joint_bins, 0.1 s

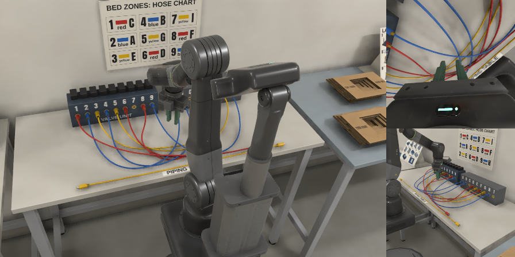R joints -10 17 102 0 60 59, 434 3 117, 1 1 -100, -75 -66 -1, 25. Torso joints 405. Base. Camera -611 331 1006, 71 -28 -65, -33 -94 6

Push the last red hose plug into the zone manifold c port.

142 124 132 128 128 126 57 128 128 128 128
